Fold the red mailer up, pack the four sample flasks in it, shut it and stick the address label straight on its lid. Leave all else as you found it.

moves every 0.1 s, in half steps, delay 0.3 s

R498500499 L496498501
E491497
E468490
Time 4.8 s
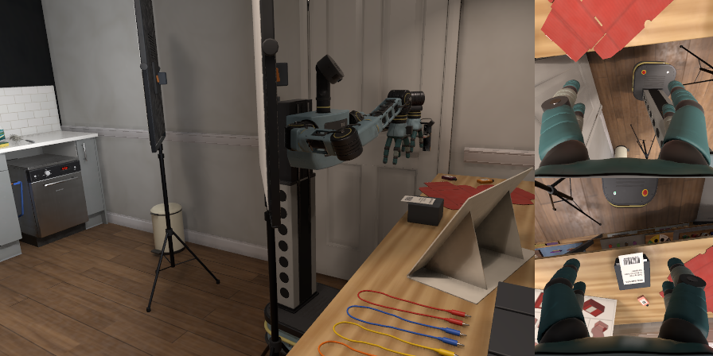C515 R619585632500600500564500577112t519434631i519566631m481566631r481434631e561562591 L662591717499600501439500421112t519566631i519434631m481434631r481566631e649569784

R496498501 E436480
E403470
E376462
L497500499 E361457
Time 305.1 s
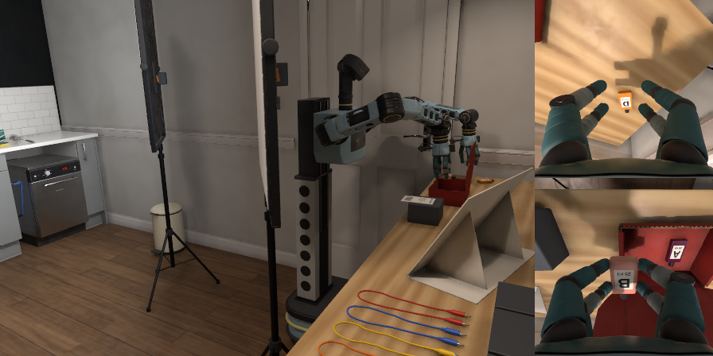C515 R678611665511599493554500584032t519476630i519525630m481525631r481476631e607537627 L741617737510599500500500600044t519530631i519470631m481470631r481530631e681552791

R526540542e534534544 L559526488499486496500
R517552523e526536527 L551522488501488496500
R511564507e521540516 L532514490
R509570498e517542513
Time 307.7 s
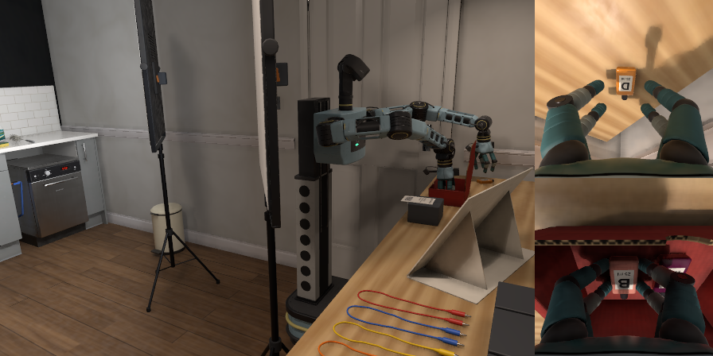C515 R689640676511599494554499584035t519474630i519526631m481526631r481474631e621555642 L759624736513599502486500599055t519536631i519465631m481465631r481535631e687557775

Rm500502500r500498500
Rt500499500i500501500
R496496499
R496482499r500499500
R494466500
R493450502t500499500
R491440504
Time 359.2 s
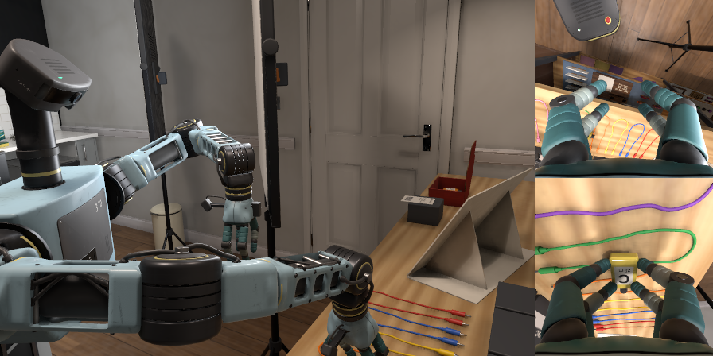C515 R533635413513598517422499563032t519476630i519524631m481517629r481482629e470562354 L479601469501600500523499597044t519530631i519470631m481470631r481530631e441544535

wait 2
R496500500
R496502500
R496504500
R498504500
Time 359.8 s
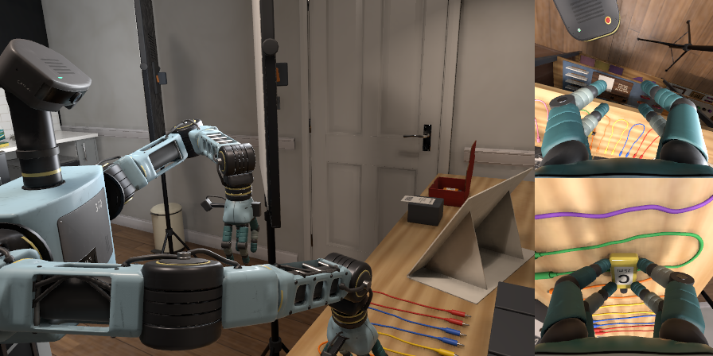C515 R533638413513598517422499563032t519476630i519524631m481517629r481482629e470563354 L479601469501600500523499597044t519530631i519470631m481470631r481530631e441544535

R498504498
hold
hold
R498502498t500508498i500485496m500491497r500509497
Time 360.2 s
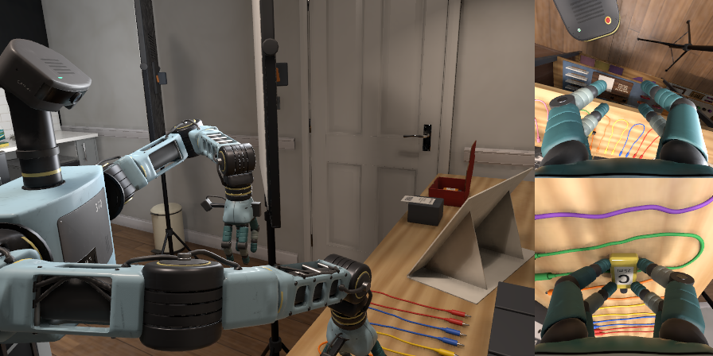C515 R533639413513598517422499563032t519476630i519524631m481517629r481482629e470563354 L479601469501600500523499597044t519530631i519470631m481470631r481530631e441544535

Rt500503500i500495499m500497499r500503499
Rt500499500i500501500m500501500r500499500
Rt500497500i500503500m500504500r500497500
Rt500495500i500505500m500506500r500494500
Rt500492500i500508500m500515501r500487501
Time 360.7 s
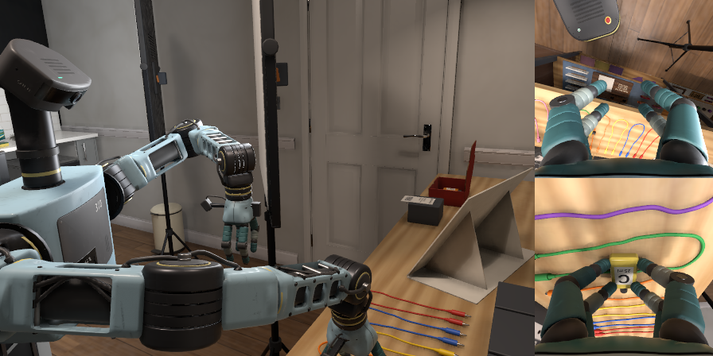C515 R533639413513598517422499563033t519475630i519525631m481517629r481482629e470564354 L479601469501600500523499597044t519530631i519470631m481470631r481530631e441544535

Rt500495501i500506501m500517502r500485502
Ri500503500m500516501
Rm500505501r500495501
R498500500498500502500m500500501r500499500
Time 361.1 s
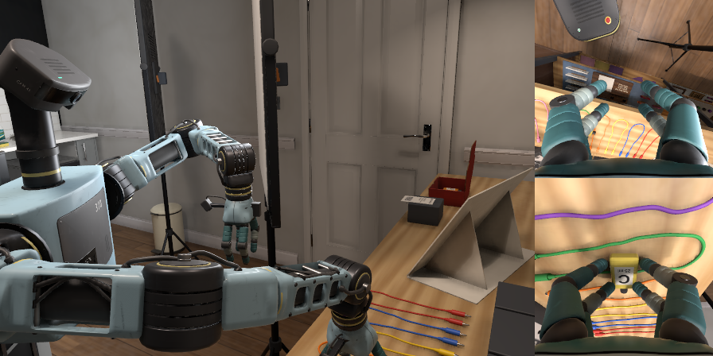C515 R533639413513598517422499563043t519470630i519530631m481522629r481477629e470564354 L479601469501600500523499597044t519530631i519470631m481470631r481530631e441544535

R498502500494500504500m500497500
R498504500490500508500m500498500
R500504502488500510500
R500504502486500512500
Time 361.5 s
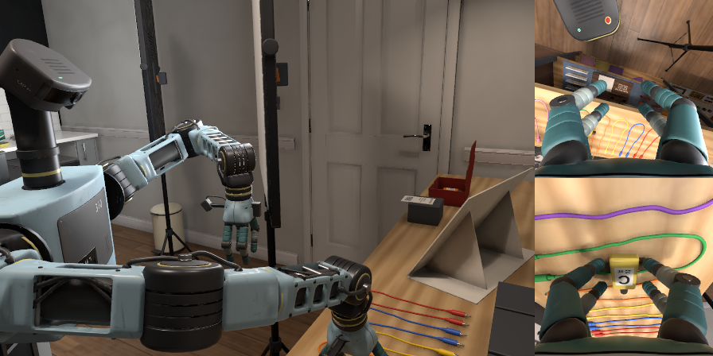C515 R533639413513598517422499563049t519468631i519532631m481535631r481467631e470564355 L479601469501600500523499597044t519530631i519470631m481470631r481530631e441544535

R498504502486500510500
R496506502486500510500
R496506500488500508500
hold
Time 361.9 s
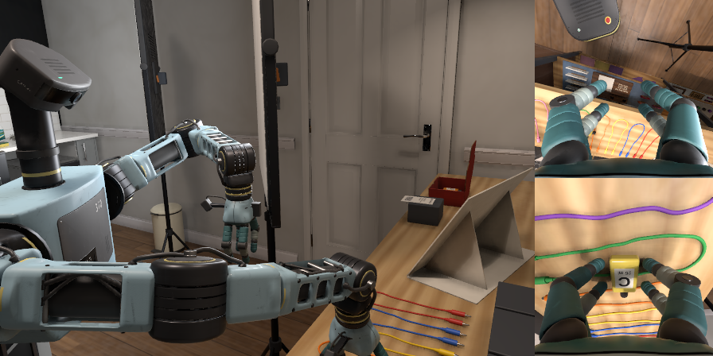C515 R533640413507599511422499563048t519468631i519532631m481533631r481467631e471565361 L479601469501600500523499597044t519530631i519470631m481470631r481530631e441544535

hold
hold
hold
Rt500505500i500495500m500495500r500505500
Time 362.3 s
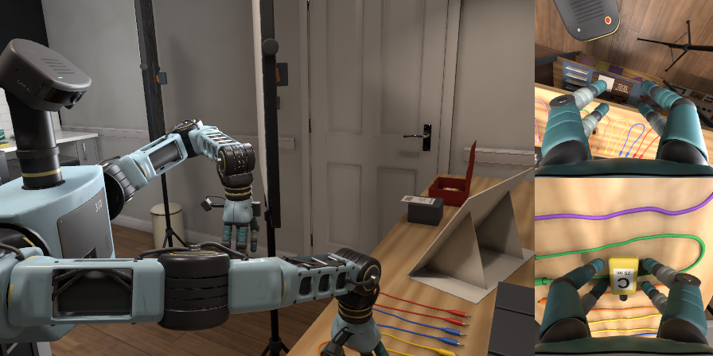C515 R533641413502600504422500563049t519467631i519532631m481533631r481467631e471567368 L479601469501600500523499597044t519530631i519470631m481470631r481530631e441544535

hold
Rt500505500m500495500
Rt500505500i500495500m500495500r500505500
Rt500505500i500495500m500495500r500505500
Rt500505500m500495500
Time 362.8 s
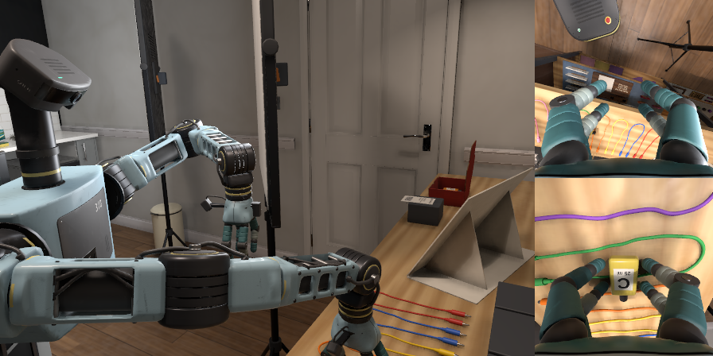C515 R533641413502600503422500563044t519470631i519530631m481529631r481471631e471567368 L479601469501600500523499597044t519530631i519470631m481470631r481530631e441544535

Rt500506500i500495500m500499500r500499500
Rt500506500i500495500r500499500
Rt500501500i500499500m500499500r500501500
R498502500t500506498i500492498m500490498r500510498
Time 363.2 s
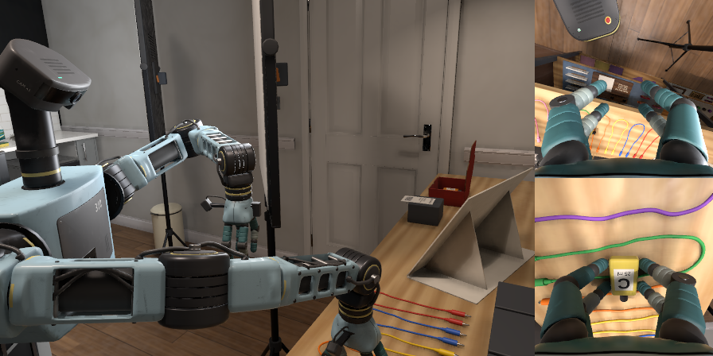C515 R533641413502600503422500563038t519473631i519527631m481526631r481474631e471567368 L479601469501600500523499597044t519530631i519470631m481470631r481530631e441544535

R498500500t500511496i500484495m500482494r500518495
R498498500t500515495i500478493m500477492r500523493
Ri500478493
Rr500521493
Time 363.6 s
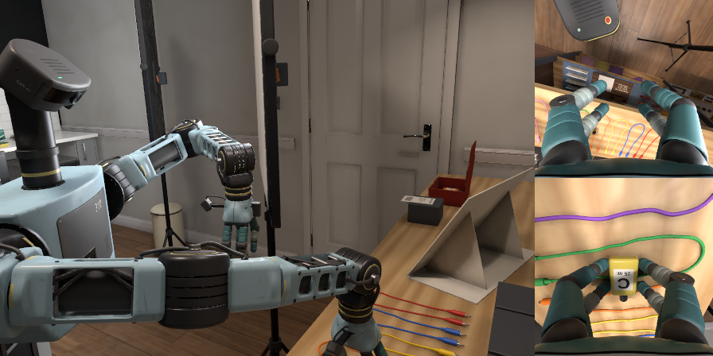C515 R533641413502600503422500563035t519474631i519525631m481525631r481474631e471567368 L479601469501600500523499597044t519530631i519470631m481470631r481530631e441544535

R498498498500500500500
hold
hold
hold
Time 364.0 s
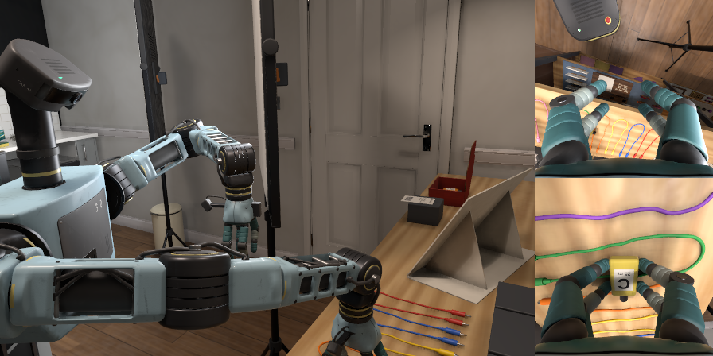C515 R533641413502600503422500563032t519476630i519524631m481524631r481476631e471567368 L479601469501600500523499597044t519530631i519470631m481470631r481530631e441544535

R496480496
R494462494
R494446490
R492440490e500462482 Le502498498
R486438494500508500500
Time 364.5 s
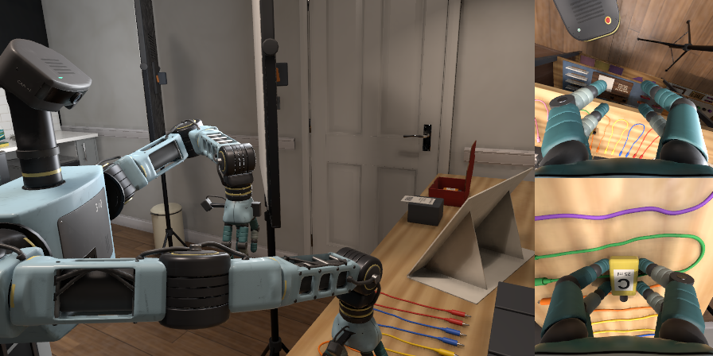C515 R533640413502600503422500563032t519476630i519524631m481524631r481476631e471566368 L480601469501600500523499597044t519530631i519470631m481470631r481530631e441544535

R476438497500516502500
R460440505500524502500
R444442515500526502500
R423444522500528502500
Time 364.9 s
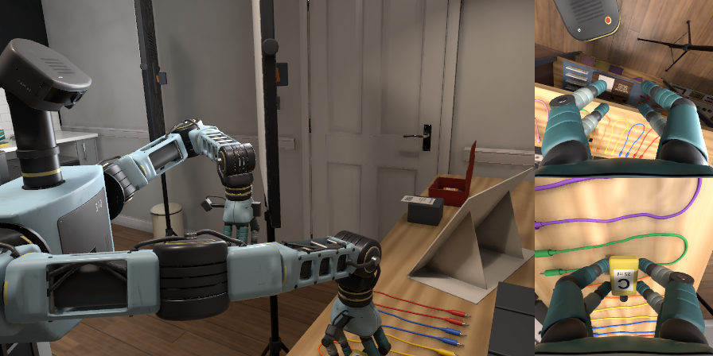C515 R532630412502600503424500565032t519476630i519524631m481524631r481476631e471559363 L479601469501600500523499597044t519530631i519470631m481470631r481530631e441543535

R409446526500530502500e489448470
R401448530500530502500e487446476
R399452531500530504500e486450482
R401454530500532504500e486456488
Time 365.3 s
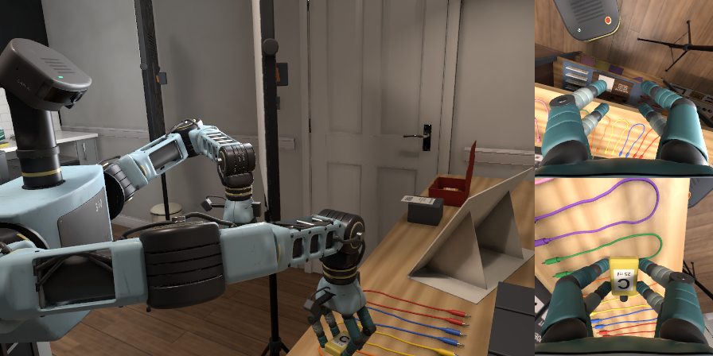C515 R524621414502600503433500574032t519476630i519524631m481524631r481476631e470553358 L479601469501600500523500597044t519530631i519470631m481470631r481530631e441543535

R407456526500532504500e486460490
R411460522498532504500e486464494
R413462520500532504500e488466496
R415466520500530504500e488468500
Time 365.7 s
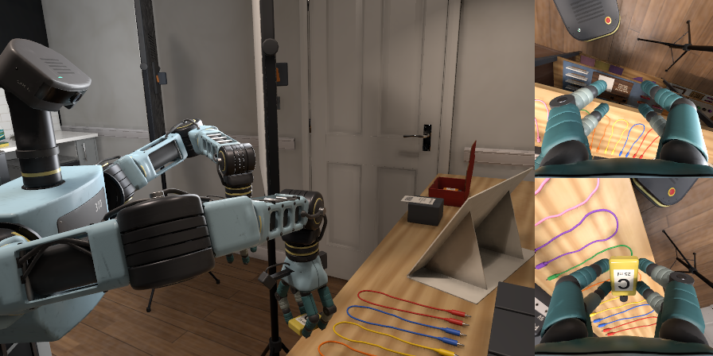C515 R509613420502600502447500585032t519476630i519524631m481524631r481476631e467544354 L479601469501600500523499597044t519530631i519470631m481470631r481530631e441543535

R419468520500530504500
R424472518500528504500
R432476516500526502500
R440480512500522502500
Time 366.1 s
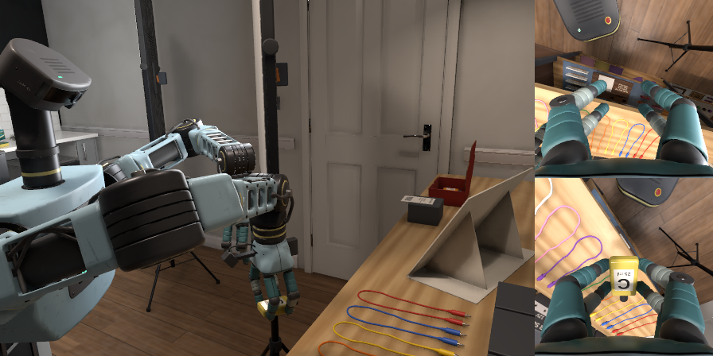C515 R493606424502600501465499594032t519476630i519524631m481524631r481476631e464536353 L479601469501600500523499597044t519530631i519470631m481470631r481530631e441543535

R448484511500518502500
R464490505500512502500
hold
hold
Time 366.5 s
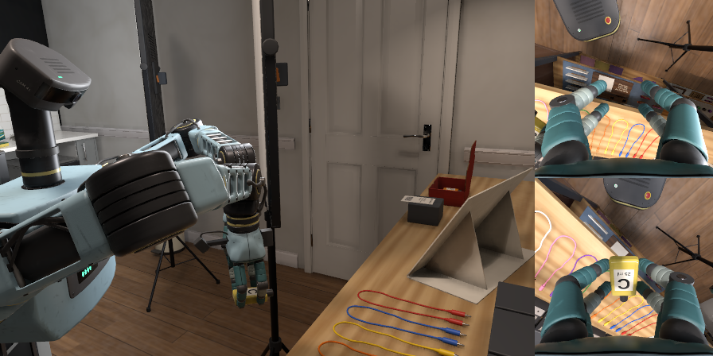C515 R483603427501600501478499598032t519476630i519524631m481524631r481476631e462533353 L479601469501600500523499597044t519530631i519470631m481470631r481530631e441543535

hold
hold
B497502499
B489507497
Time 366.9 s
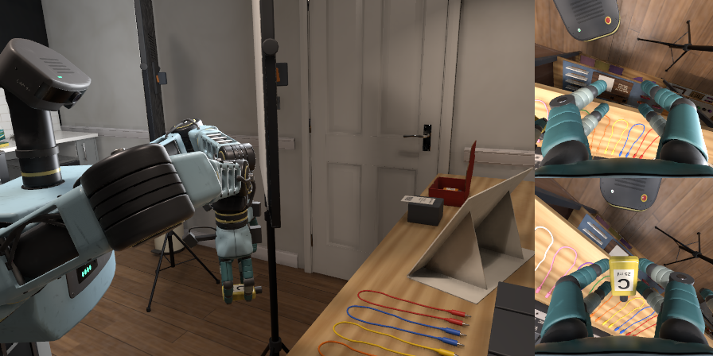C515 R479602428500600501483499599032t519476630i519524631m481524631r481476631e462532353 L479601469501600500523499597044t519530631i519470631m481470631r481530631e441543535

B479513494
B468520490
B458526488
R494496504 B452531486
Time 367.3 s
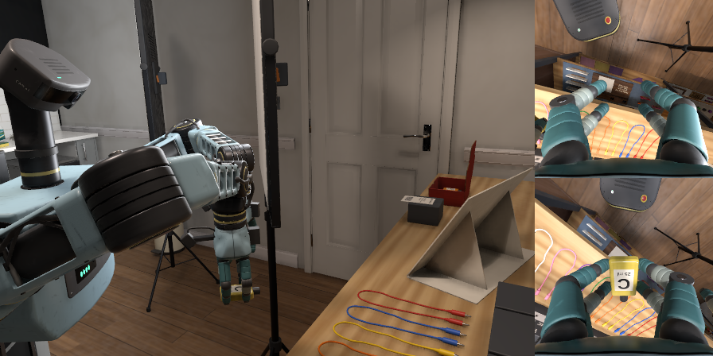C515 R476602429500600501484499599032t519476630i519524631m481524631r481476631e457532355 L476602470501600501524499597044t519530631i519470631m481470631r481530631e437543537

B448533485
B447534484
B449533484
B453531486
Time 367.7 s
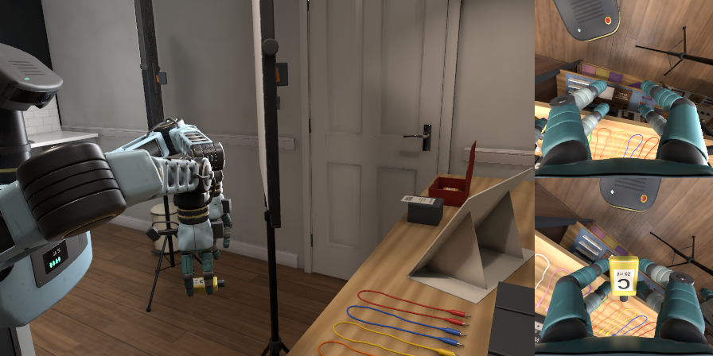C515 R457601437500600501487499599032t519476630i519524631m481524631r481476631e440531362 L459601478501600500528499596044t519530631i519470631m481470631r481530631e426543544

B459526488
B468520491
B479513494
B490507497
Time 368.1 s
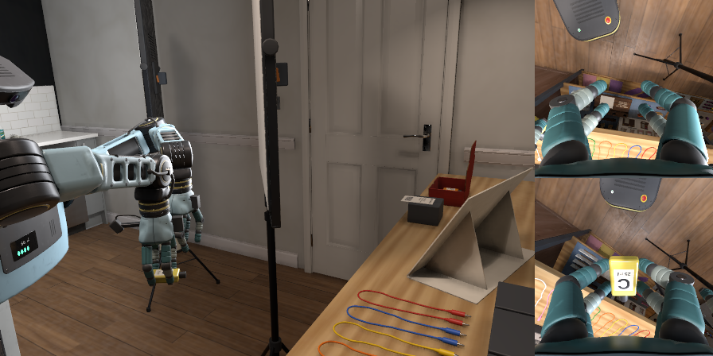C515 R435601449500600500492500600032t519476630i519524631m481524631r481476631e411532376 L439601490501600500532500595044t519530631i519470631m481470631r481530631e407543558

B496504498
B497508498
B493516498
B489524497
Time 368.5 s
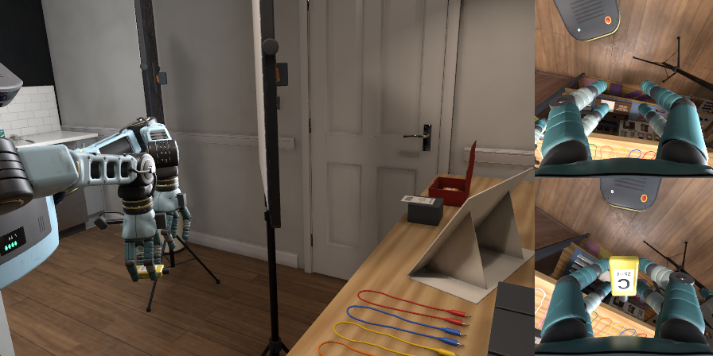C515 R429601451500600501494499600032t519476630i519524631m481524631r481476631e404532379 L434601492501600500533499594044t519530631i519470631m481470631r481530631e403543562

B486531495
Rt500512497i500478492m500478492 B484538494
B481544493
B479549492
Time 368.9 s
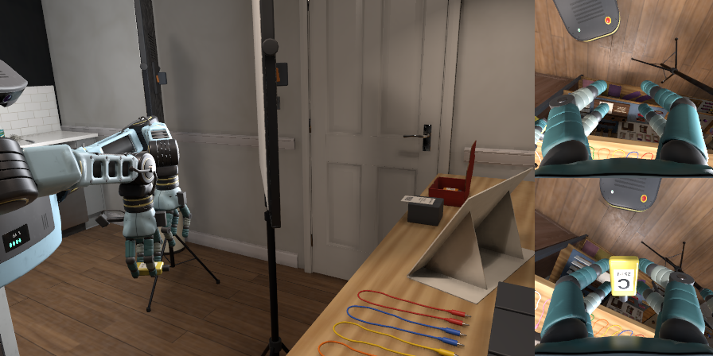C515 R426601460500600501495499600032t519476630i519524631m481524631r481476631e400532388 L431601501501600500534499594044t519530631i519470631m481470631r481530631e400543571

B477554492
B475558491
B473561491
B472563490
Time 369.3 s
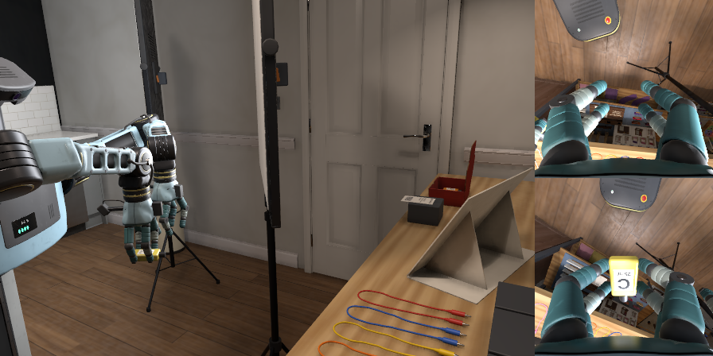C515 R420602476500600501497499600032t519476631i519524631m481524631r481475631e394532402 L426601517501600500536499593044t519530631i519470631m481470631r481530631e397543585

B472565490
B472566490
B472565490
B473564490
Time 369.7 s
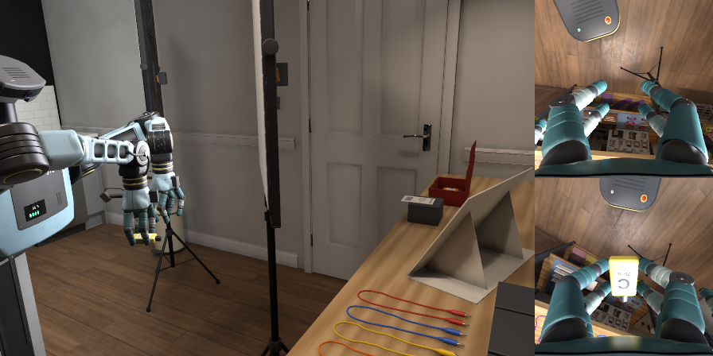C515 R410601505500600501500499600032t519476631i519524631m481524631r481475631e381532435 L417601546501600500539499592044t519530631i519470631m481470631r481530631e390543618

B474562490
B475559491
B476555491
B478550492
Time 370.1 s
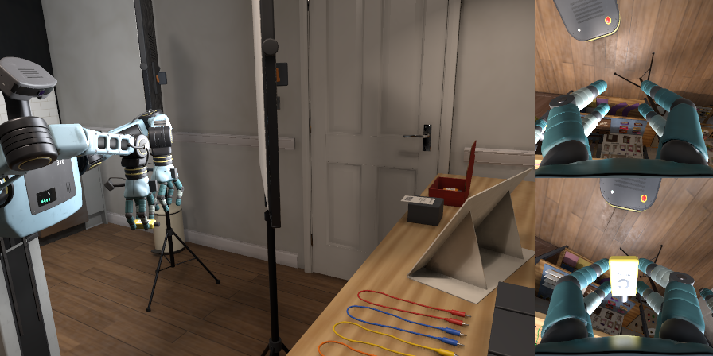C515 R403601532500600501503499600032t519476631i519524631m481524631r481475631e371532462 L411601572501600500542500591044t519530631i519470631m481470631r481530631e386543645

B480545493
B482540494
B485533495
B489526496
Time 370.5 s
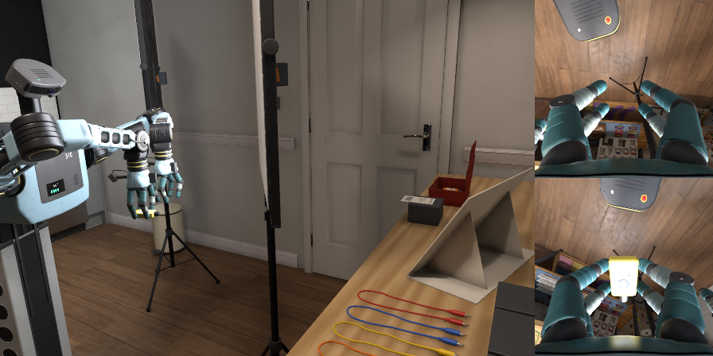C515 R398601551500600500505500600032t519476631i519524631m481524631r481475631e365532479 L407601591501600500544500590044t519530631i519470631m481470631r481530631e384543661

B492519497
B495512498
hold
hold
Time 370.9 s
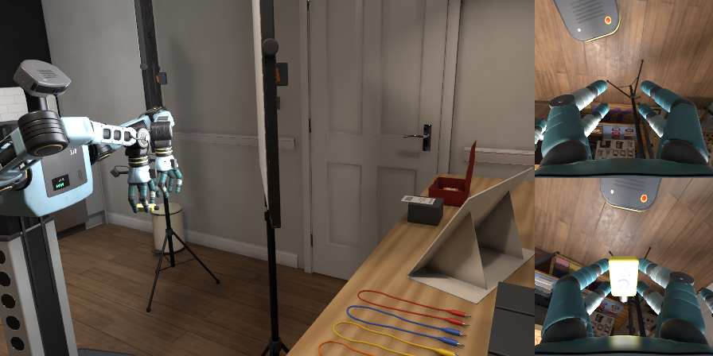C515 R394601564500600500506500600032t519476631i519524631m481524631r481475631e361532494 L404601604501600500545500589044t519530631i519470631m481470631r481530631e382543676

hold
hold
hold
hold
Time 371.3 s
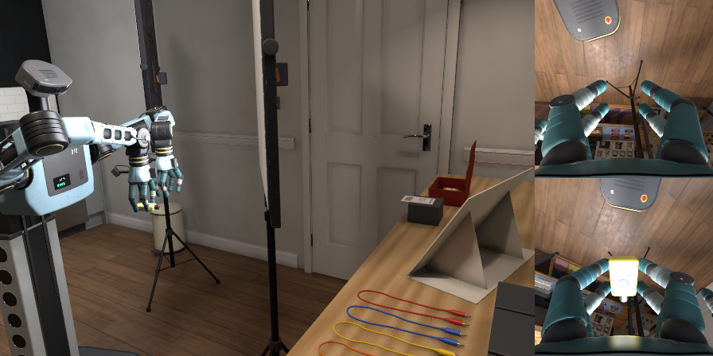C515 R394602566500600501507499600032t519476631i519524631m481524631r481475631e360532497 L404601605501600500545499589044t519530631i519470631m481470631r481530631e382543679

hold
hold
hold
B501504499
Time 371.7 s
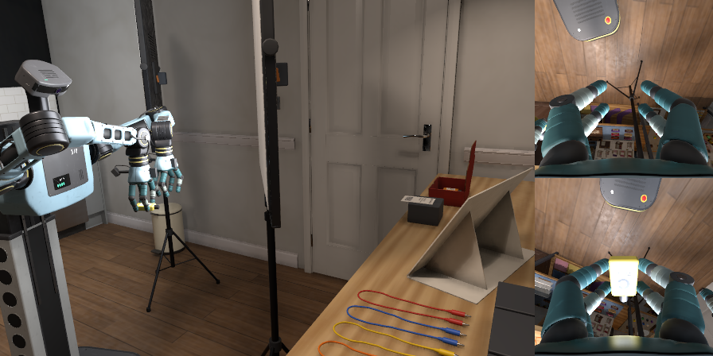C515 R394601566500600501507499600032t519476631i519524631m481524631r481475631e360532497 L404601606501600500545500589044t519530631i519470631m481470631r481530631e382543679

B502510499
B503517498
B503523497
B504529495
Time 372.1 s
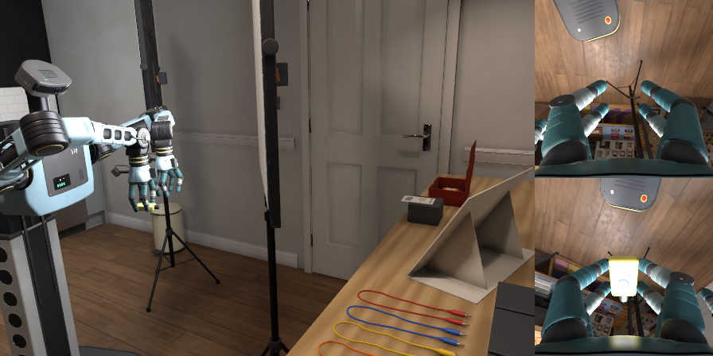C515 R394601567501600501507499600032t519476631i519524631m481524631r481475631e360532499 L404601606501600500546499589044t519530631i519470631m481470631r481530631e383543681

B506535495
B507541494
B508546493
B509551493
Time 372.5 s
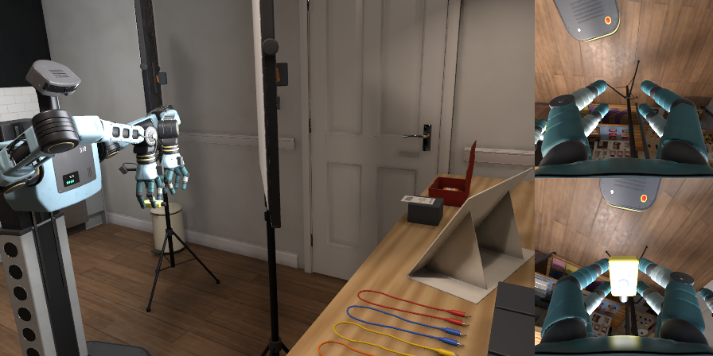C515 R399601577501600501508499600032t519476631i519524631m481524631r481475631e364532509 L409601617501600500547499588044t519530631i519470631m481470631r481530631e388543691

B509555492
B510559491
B510562491
B511564491
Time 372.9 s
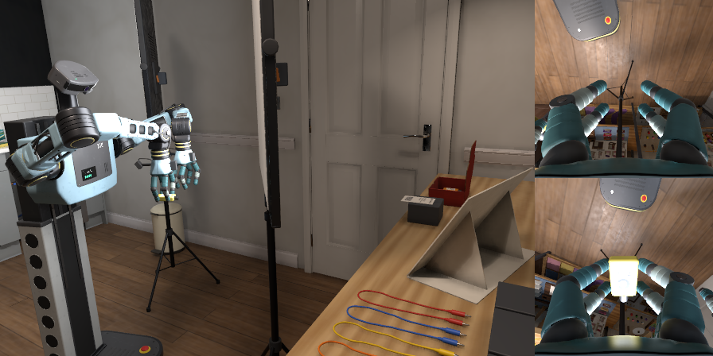C515 R407601595500600501510499599032t519476631i519524631m481524631r481475631e371532528 L419601635501600500549499587044t519530631i519470631m481470631r481530631e399543709

B511565491
B512566491
B511567490
B511567490
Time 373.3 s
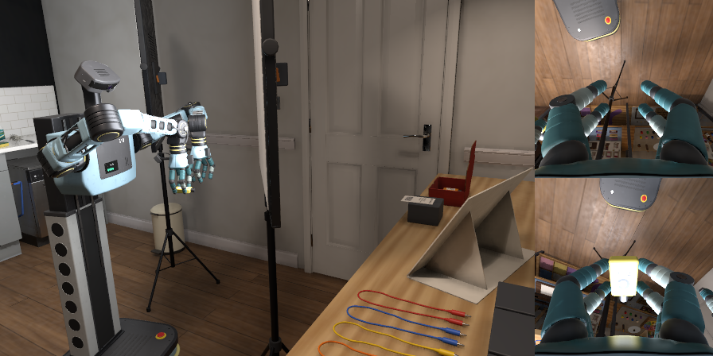C515 R417601615500600501513499599032t519476631i519524631m481524631r481475631e377532546 L429601655501600500551499586044t519530631i519470631m481470631r481530631e410543726

B511566490
B511564491
B511562491
B510559492
